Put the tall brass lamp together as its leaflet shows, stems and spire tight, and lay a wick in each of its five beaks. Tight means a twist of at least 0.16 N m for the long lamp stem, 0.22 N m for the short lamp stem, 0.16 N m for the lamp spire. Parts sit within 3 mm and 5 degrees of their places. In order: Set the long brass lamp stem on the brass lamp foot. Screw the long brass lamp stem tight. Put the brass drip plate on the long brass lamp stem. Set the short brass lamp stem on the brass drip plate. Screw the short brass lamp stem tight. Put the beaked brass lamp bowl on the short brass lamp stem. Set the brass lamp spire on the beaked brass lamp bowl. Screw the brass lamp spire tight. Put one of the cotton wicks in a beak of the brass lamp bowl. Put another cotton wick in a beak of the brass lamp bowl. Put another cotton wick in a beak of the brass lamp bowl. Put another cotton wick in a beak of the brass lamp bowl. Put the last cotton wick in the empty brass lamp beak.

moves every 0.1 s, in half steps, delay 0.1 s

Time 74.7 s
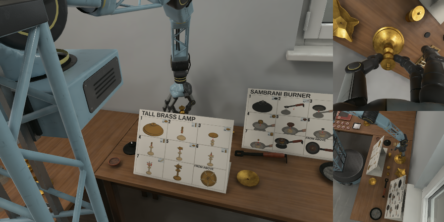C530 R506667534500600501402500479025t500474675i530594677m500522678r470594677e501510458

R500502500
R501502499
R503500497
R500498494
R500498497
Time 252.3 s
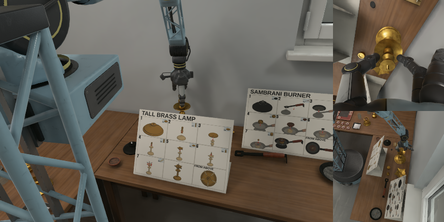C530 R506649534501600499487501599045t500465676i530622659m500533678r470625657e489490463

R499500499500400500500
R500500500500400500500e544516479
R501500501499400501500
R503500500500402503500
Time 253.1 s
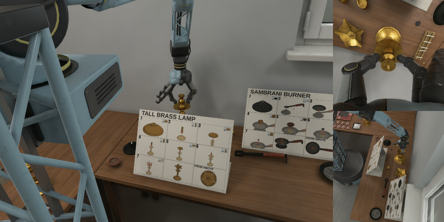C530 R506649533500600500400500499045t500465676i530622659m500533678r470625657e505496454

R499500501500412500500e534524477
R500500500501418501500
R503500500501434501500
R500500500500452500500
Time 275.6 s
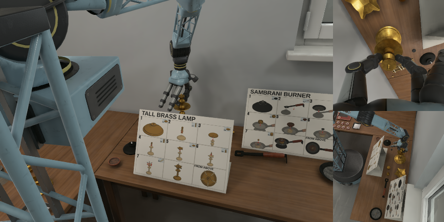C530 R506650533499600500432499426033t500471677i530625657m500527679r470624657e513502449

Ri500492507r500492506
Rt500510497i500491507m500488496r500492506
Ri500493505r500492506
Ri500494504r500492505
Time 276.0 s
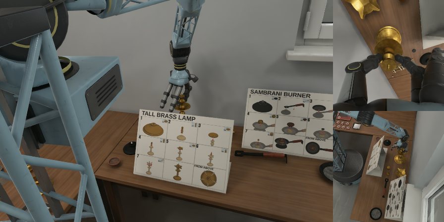C530 R506650534499600500432499426031t500472676i530615665m500526678r470615664e513502449

Ri500495503r500492505
Ri500495503r500492505
R500498500500504500500i500495503r500492505
R500498500500514500500i500495503r500492505
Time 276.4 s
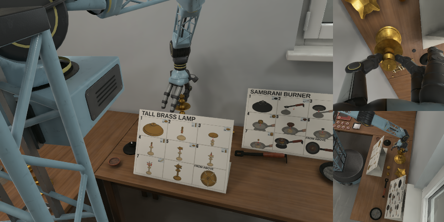C530 R506650534499600500432499426031t500473676i530607670m500526678r470606671e513502449

R500500500499530499500e496498504
R500498500499550499500i500497502m500487496
R500498500500568500500
R499498499500580500500
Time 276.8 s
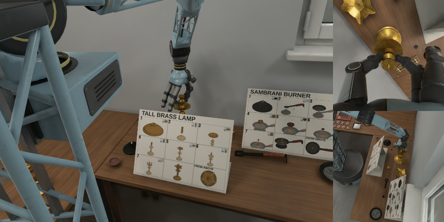C530 R506650534500600499418499443031t500473676i530602673m500527678r470598675e512501450

R499498499500588500500i500500499r500500499
R499498499500592500500
R499498499499592499500i500499500r500499500
R499498499499592499500i500495502r500497501
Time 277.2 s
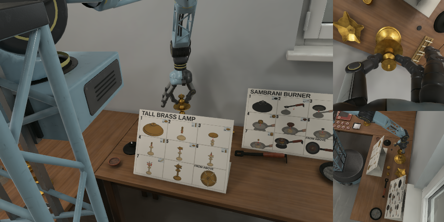C530 R506650534499600500400499502031t500473676i530601674m500526678r470597675e508497453

R499498499500594500500
R497498500500596500500e472486514
R497498500499596499500i500497501
R497498500499598499500
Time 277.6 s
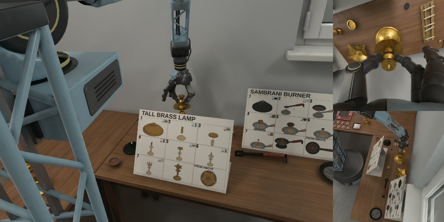C530 R506650534500600500425500566031t500473676i530597675m500526678r470595676e501494457

R497498500500598500500
R497498500500600500500
R499498501500600500500
R499498501499602499500
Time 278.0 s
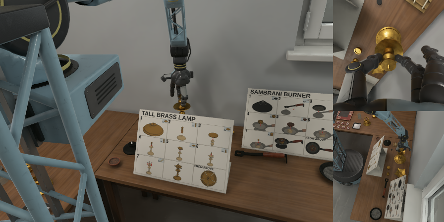C530 R506650533500600500488500599031t500473676i530594676m500526678r470595676e493491461

R499496501499602499500
R499498501500600500500
R499498501501600499500
R499498501500600500500e463496514
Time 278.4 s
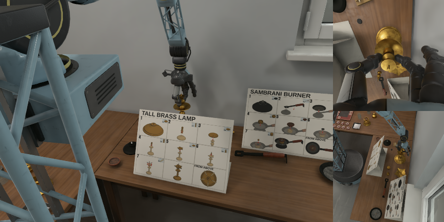C530 R506650533500600499559501581031t500472676i530594676m500526678r470595676e485490465

R499498501499600499500
R499498501499600499500
R499498501500602497500
R499498501501602499500
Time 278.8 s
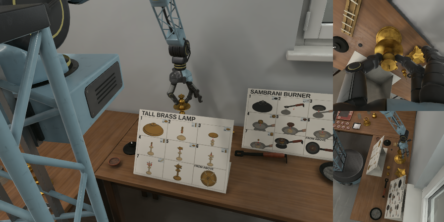C530 R506650533500600499598501520031t500473676i530594676m500526678r470595676e476490468

R499498501500600500500
R501498501500600500500e465506510
R501498501499600499500
R500498500499592499500
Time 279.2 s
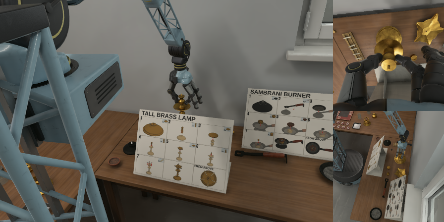C530 R506650533499600499585500447031t500473676i530594676m500527678r470595676e468491471

R500498500500580500500
R500498500500562500500
R500498500499544499500
R500498500500526497500
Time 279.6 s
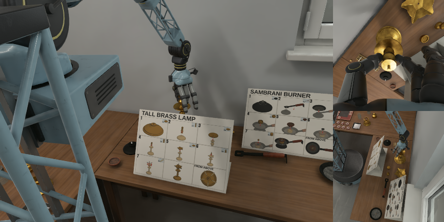C530 R506650533499600499541500409031t500473676i530594676m500527678r470595676e461493473

hold
hold
hold
hold
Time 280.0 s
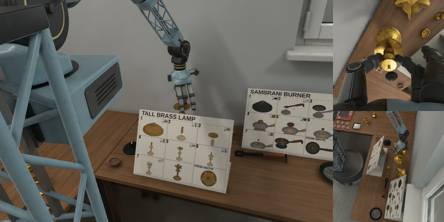C530 R506650533500600499530500404031t500473676i530594676m500527678r470595676e459493473

hold
R501496499
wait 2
Rt500506498m500490497
Rt500502499m500497499
Rt500499500m500501500
hold
R500498500t500499500m500501500
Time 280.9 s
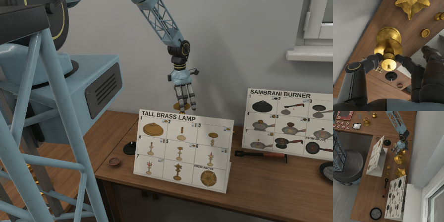C530 R506650533500600499530499405033t500472676i530594676m500528678r470595676e459493473

Rm500501500
Rt500497500m500503500
Rt500493500i500511494m500506500r500511494
Rt500494500i500520489m500504500r500520489
Ri500518490r500520488
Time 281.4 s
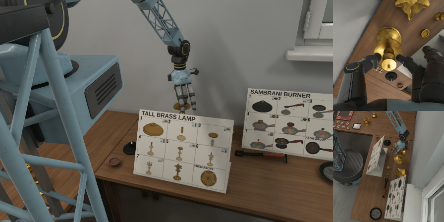C530 R506649533500600499530499405042t500467676i530600673m500533678r470600673e459493473

Ri500514491r500517488
Ri500512491r500511491
R500500500500498500500m500499500r500508494
R499500499500492500500i500506495
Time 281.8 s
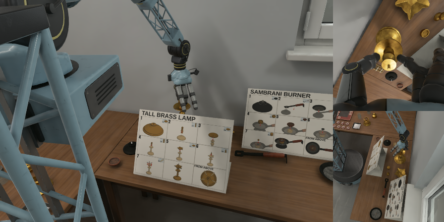C530 R506649533500600499530499405046t500465676i530620661m500534678r470621659e459493473

R499498499500484500500r500502499
R500498500500476500500
R500498500500466503500
R501500499500448503500r500501499
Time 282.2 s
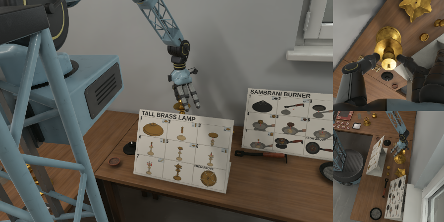C530 R506649533500600499543499410045t500464676i530624657m500533678r470624658e460492473

R503500500500432500500
R500500500500414500500
R499498501500404500500
R500498500501400501500
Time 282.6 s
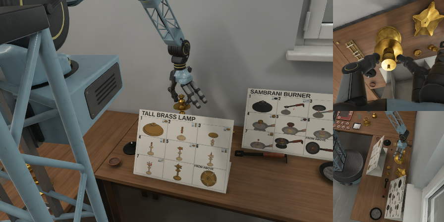C530 R506649533500600499584499446045t500464676i530624657m500533678r470623658e466491471

R501500499501398501500
R499500499499396501500
R499498501499394501500e548496483
R500498500501394501500
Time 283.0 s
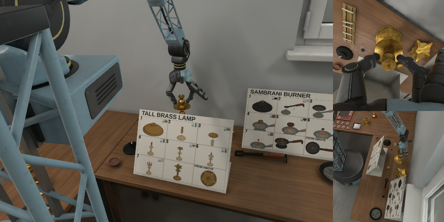C530 R506649534500600499598500519045t500464676i530624657m500533678r470623658e474490469

R501500499501394501500
R500502497499394501500
R500500500499394501500
R500500500501396501500
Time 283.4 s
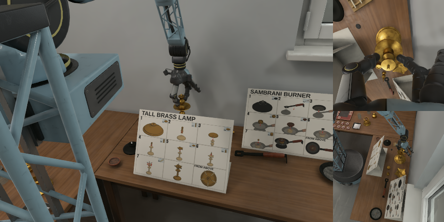C530 R506649534501600499555501584045t500464676i530624657m500533678r470623658e484489465

R501500499501398501500
R500500497500398500500
R500502500499400501500
R500502500499402501500
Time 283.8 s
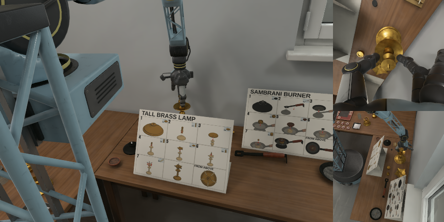C530 R506649533501600500481501598045t500464676i530624657m500533678r470623658e492490461

R500500500501402501500e542514477
R500498500501402501500
R500500500500404500500
R500500500500404500500
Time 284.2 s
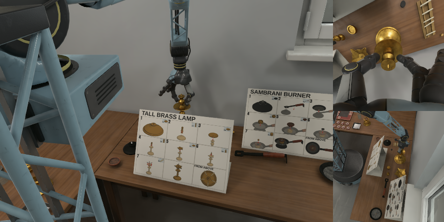C530 R506649534500600500421500561045t500464676i530624657m500533678r470623658e501494457

R500502500501406501500
R500500500501408501500
R500498500500410500500e535524479
R500500500500410500500
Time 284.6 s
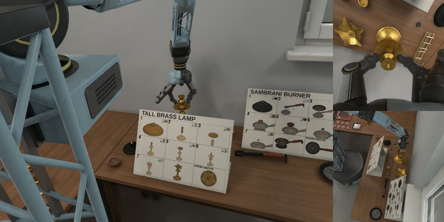C530 R506649534500600500400500495045t500464676i530624657m500533678r470623658e507497453

R500500500500414500500
R500500500500422500500
R499500499500436500500e520518486
R500500500501454501500
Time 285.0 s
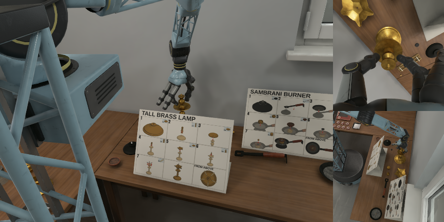C530 R506649533500600500421500439045t500464676i530624657m500533678r470623658e513501450

R501500499501474501500
R501498501500490500500
hold
hold
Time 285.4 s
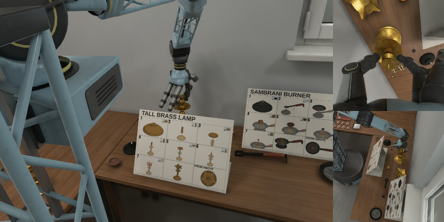C530 R506649533499600500433500426045t500464676i530624657m500533678r470623658e515503448

R501500499
hold
hold
R500502500
hold
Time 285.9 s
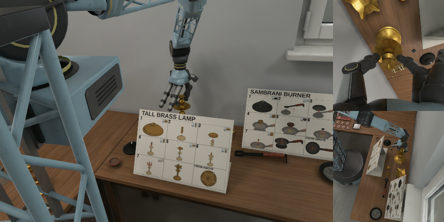C530 R506649533499600500432500426045t500464676i530624657m500533678r470623658e515503448

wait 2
Rt500503500m500497500
Rt500506500m500494500
hold
Rt500506500m500494500
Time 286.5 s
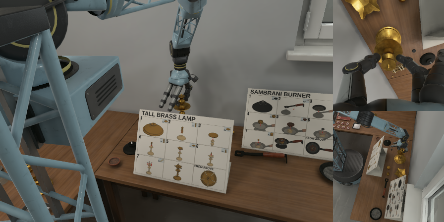C530 R506650533499600500432500426040t500467676i530624657m500530678r470623658e515503448

Rt500506500m500494500
Rt500503499m500499499
Rt500505498i500499501m500492497r500500499
Rt500508497i500493505m500486495r500497503
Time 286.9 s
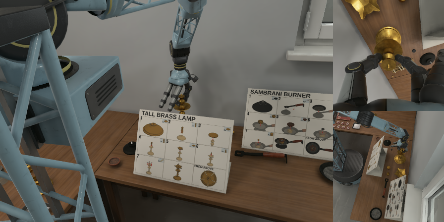C530 R506650533499600500432500426033t500471676i530624657m500527679r470623658e515503448

Rt500511496i500493506m500481494r500493506
Ri500492506m500482494r500492506
Ri500492506r500492506
Ri500492506r500493505
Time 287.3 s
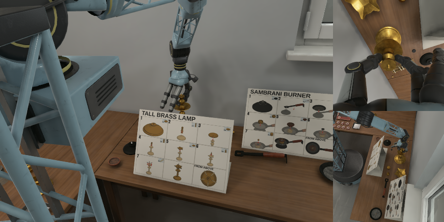C530 R506650533499600500432499426031t500472676i530616664m500526678r470614666e515503448

Ri500492505r500493505
Ri500492505r500494504
Ri500492505r500497502
Ri500492505
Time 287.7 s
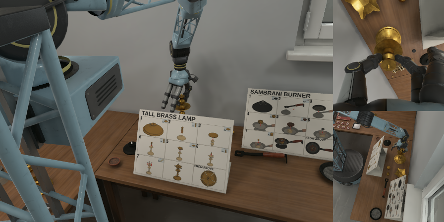C530 R506650533499600500432499427031t500472676i530606671m500526678r470607671e515503448

Ri500493504r500499500
hold
Rr500498501
Rr500495502
hold
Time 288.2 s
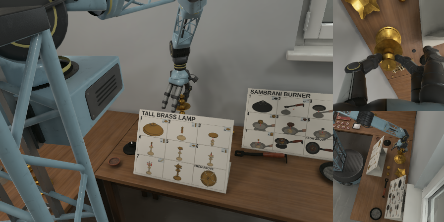C530 R506650533499600500432499427031t500472676i530598675m500526678r470605672e515503448

R500498500500506500500i500499500r500495502
R500496500500518500500r500494503
R500496500500536500500i500498500
R499496501500554500500
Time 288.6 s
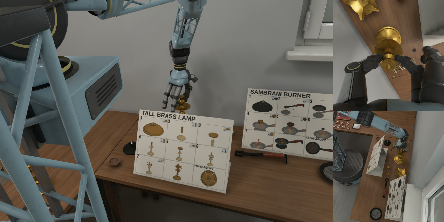C530 R506650533499600500428499431031t500472676i530597676m500526678r470598675e515503448

R499496501500570500500
R499496501500582500500
R499496501500588500500
R499496501499592499500e476482516
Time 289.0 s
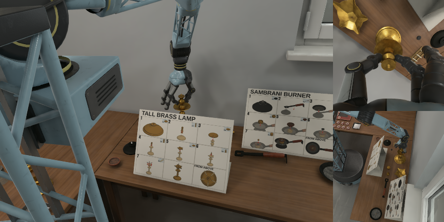C530 R506650534499600500404499472031t500472676i530595676m500526678r470595676e511500450

R500496500499594499500
R500496500499594499500
R500496500500594500500i500499501
R499496501501594499500
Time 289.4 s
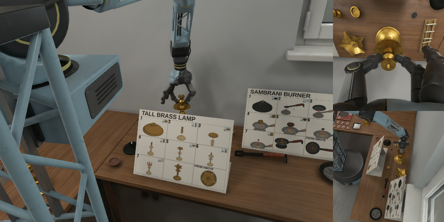C530 R506650534500600500408500540031t500472676i530595676m500525678r470595677e506496454

R500496500499594499500
R500496500499594499500
R500496500500594500500
R499496499500594500500
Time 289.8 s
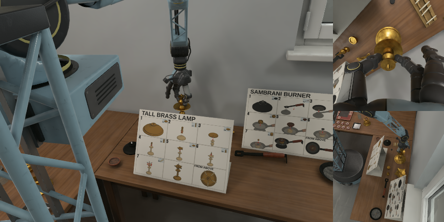C530 R506650534500600500455500590030t500471676i530595676m500525678r470595677e499493458

R499496499499594499500e468490516
R499498501499594499500
R497496500499594499500
R499496499500594500500
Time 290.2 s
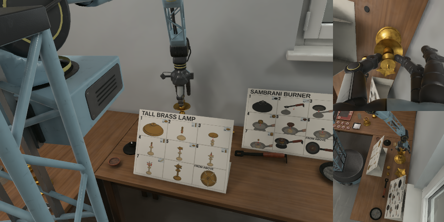C530 R506650534500600499524501597030t500471676i530594676m500525678r470595677e492491461

R499498499500592500500
R499498499499592499500
R497498500499594499500
R497496500500594500500
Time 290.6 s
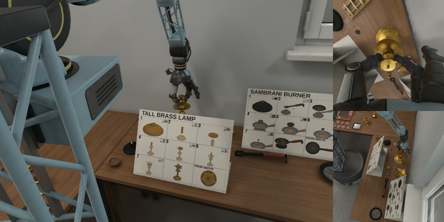C530 R506650534500600499580501560030t500472676i530594676m500525678r470595677e484490465

R499496499500594500500
R499498499499594499500
R497498500499594499500e463500514
R499498501499594499500
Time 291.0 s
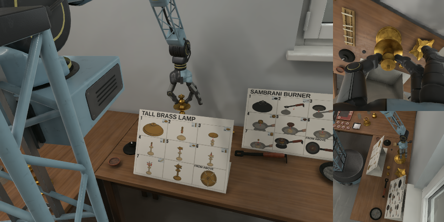C530 R506650533499600499600501494030t500472676i530594676m500525678r470595677e476490468

R500498500500594500500
R499498499501594499500
R499498499500588497500
R500498500499576499500
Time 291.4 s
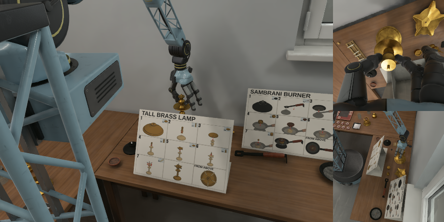C530 R506650533499600499572500431030t500473675i530594676m500526678r470595677e468491471

R499498501500560500500
R500498500500542500500
R499498499499524499500
R497498500499510499500
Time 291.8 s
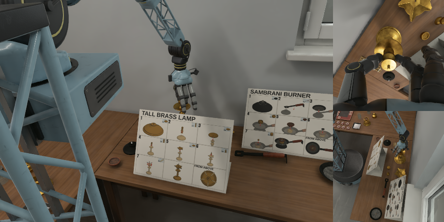C530 R506650533499600500534500406030t500473675i530594677m500526678r470595677e463492472

hold
hold
Rt500512496i500501499m500478492r500501499
Rt500520493i500503498m500467486r500503498
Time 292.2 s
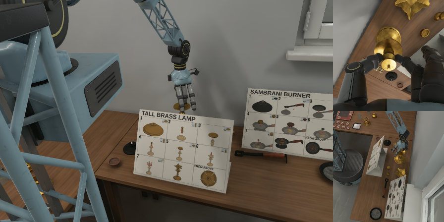C530 R506650533500600499530499404030t500473675i530595676m500526678r470595676e461493473

R500498500t500523491i500502499m500462482r500502499
Rt500523491r500501500
Ri500499501m500461482r500499501
Ri500498501r500498501
hold
R500498500500504500500
R500498500500508500500
R500498500500510500500
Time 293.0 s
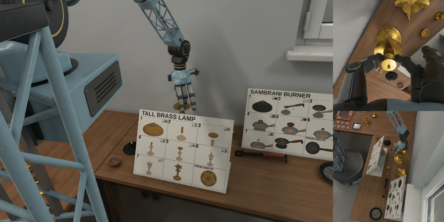C530 R506650533500600499528499404029t500474675i530595676m500526678r470595676e461493473

R500498500501510501500
R500498500501510501500
R500498500500510500500
R499498501500510500500
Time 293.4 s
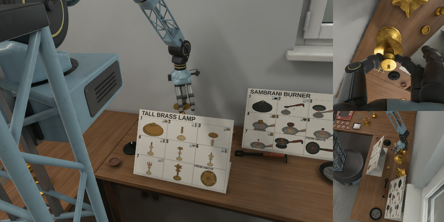C530 R506650533499600499522500402029t500474675i530595676m500526678r470595676e461493473

R500498500500510500500
R500496500500510500500
R500496500500512500500
R500498500500512500500
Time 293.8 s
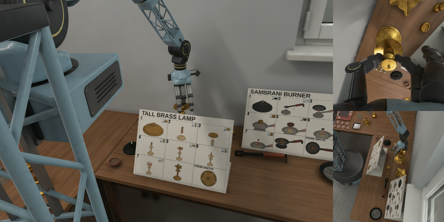C530 R506650533499600499515499401029t500474675i530595676m500526678r470595676e460493473

R499498499500510500500
R500498500500510500500
R500498500500510500500
R500498500500510500500
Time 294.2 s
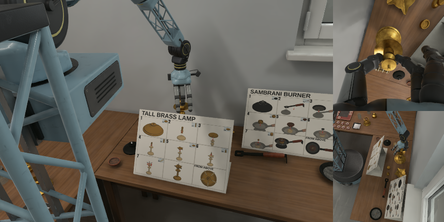C530 R506650533499600499508499400029t500474675i530595676m500526678r470595676e459494473

R500498500500510500500
hold
hold
hold
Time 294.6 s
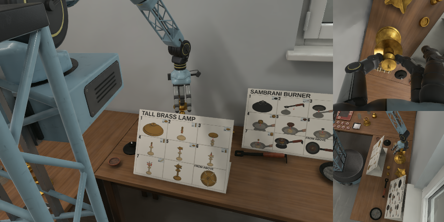C530 R506650533499600499503499400029t500474675i530595676m500526678r470595676e459494473

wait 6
R500498500500506500500
R500498500500510500500
R499498499501512499500
R499498499501512499500
R500498500500512500500
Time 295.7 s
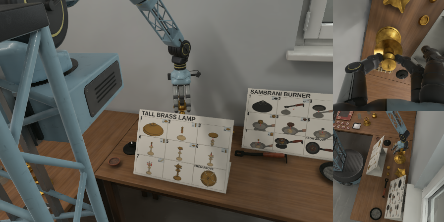C530 R506650533500600499499499400029t500474675i530595676m500526678r470595676e458494474

R500496500499512501500
R500496500500512500500
R499496499500512500500
R499496499500512500500
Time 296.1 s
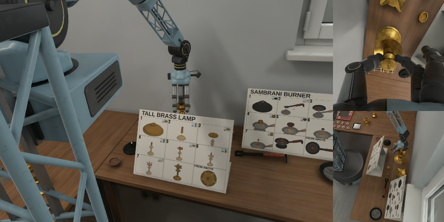C530 R506650533499600499491499400029t500474675i530595676m500526678r470595676e457494474

R499496499500512500500
R499496499500514500500
R499498499500512500500
R499498499500512500500
